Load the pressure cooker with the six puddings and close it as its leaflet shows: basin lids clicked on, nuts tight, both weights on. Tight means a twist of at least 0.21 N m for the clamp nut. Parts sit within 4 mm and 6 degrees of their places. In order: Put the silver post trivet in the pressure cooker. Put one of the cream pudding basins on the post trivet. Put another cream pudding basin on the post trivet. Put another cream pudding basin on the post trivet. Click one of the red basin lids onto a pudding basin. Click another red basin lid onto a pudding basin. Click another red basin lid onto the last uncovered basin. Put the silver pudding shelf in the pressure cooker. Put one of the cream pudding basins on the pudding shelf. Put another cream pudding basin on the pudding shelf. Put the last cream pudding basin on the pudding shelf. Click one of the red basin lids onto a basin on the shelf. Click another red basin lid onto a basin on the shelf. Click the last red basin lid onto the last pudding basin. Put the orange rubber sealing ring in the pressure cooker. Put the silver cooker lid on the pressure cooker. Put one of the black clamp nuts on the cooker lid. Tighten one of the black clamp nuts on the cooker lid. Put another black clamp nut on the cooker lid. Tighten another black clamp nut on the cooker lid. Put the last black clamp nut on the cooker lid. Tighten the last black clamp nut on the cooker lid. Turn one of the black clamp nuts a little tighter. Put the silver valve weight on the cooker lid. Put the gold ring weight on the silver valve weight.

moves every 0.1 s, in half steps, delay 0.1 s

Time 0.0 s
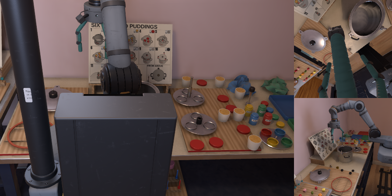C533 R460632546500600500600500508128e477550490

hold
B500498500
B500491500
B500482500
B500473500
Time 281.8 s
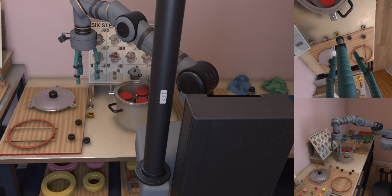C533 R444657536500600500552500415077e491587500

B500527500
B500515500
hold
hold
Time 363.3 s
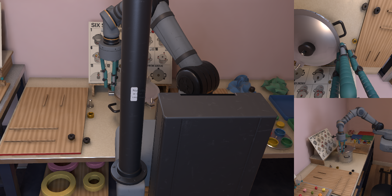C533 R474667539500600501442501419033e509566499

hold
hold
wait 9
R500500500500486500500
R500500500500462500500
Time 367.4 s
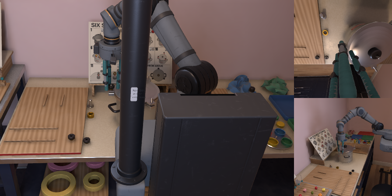C533 R474667539500600500560500580043e509565500

R501500498
hold
hold
hold
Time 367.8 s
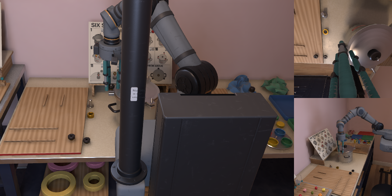C533 R474667539499600500558500582043e509565500

hold
R500500500500500500460
R500500500500500500460
R500500500500500500460
R500500500500500500463
hold
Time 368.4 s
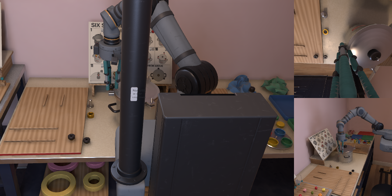C533 R474667539499600500558500582029e509565500

hold
hold
hold
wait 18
R500500500500518500500
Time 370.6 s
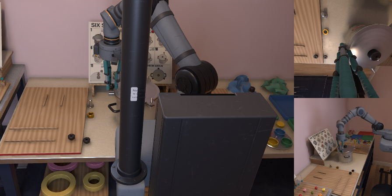C533 R474667539499600500558500582028e509565500

R500500500500550500500
R500500500500572500500
R500500500500578500500
R500500500500578500500
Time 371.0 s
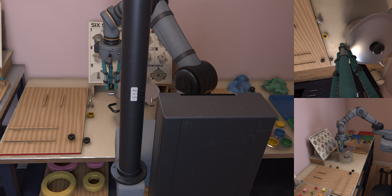C533 R474667539500600501581500558028e508565500

R500500500499576502500
R500500500499576502500
R500500500499578502500
R500500500499578502500
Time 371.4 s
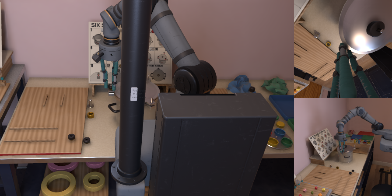C533 R474667539500600501600500503028e508565500

R500500500499578502500
R500500500499578502500
R500500500499578502500
R500500500499578502500
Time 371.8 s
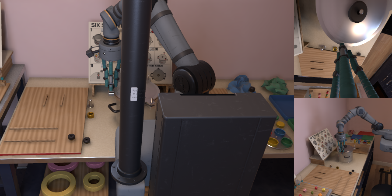C533 R474667539500600501584500446028e507564500

R500500500499578502500
R500500500499578502500
R500500500502578501500
R500500500502578501500
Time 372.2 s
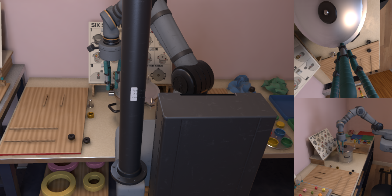C533 R474667539500600501539501408028e507564500

R500500500499576502500
R500500500499576502500
R500500500499578502500
R500500500499578502500
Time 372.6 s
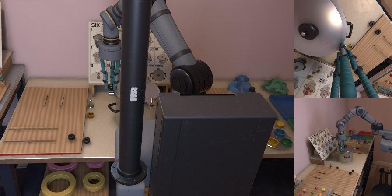C533 R474667539500600501481501402028e507564500

R500500500500560500500
R500500500500528500500
hold
hold
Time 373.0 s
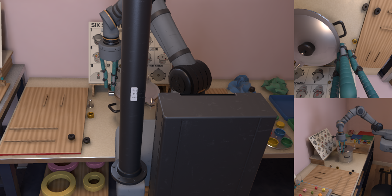C533 R474667539500600501442501419028e506563500

R500500500500500500515
hold
hold
hold
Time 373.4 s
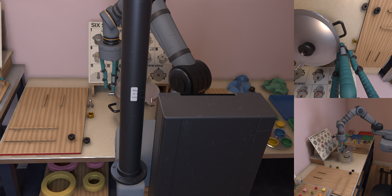C533 R474667539500600501442501419033e506563500

hold
hold
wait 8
R500500500500486500500
R500500500500462500500
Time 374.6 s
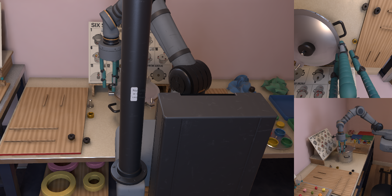C533 R474667539500600501442501419043e506563500

R500500500500444500500
R500500500500440500500
R500500500500440500500
R500500500500440500500
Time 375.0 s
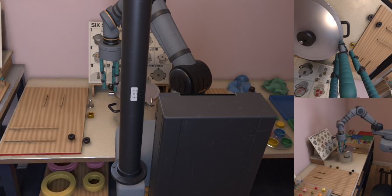C533 R474667539500600501475501403043e506563500

R500500500500440500500
R500500500501440498500
R500500500501440498500
R500500500500440500500
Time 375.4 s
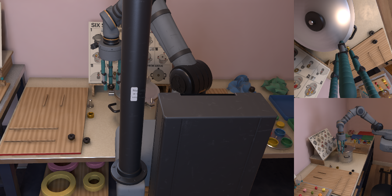C533 R474667539500600501521501402043e506563500

R502500501500440500500
R500500500500440500500
R500500500500440500500
R500500500500440500500
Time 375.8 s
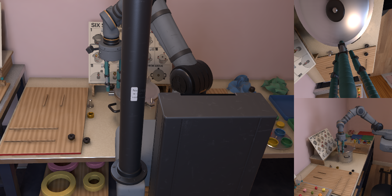C533 R474667539500600501563501422043e507563500

R500500500500440500500
R500500500500440500500
R499500502500440500500
R499500502500442500500
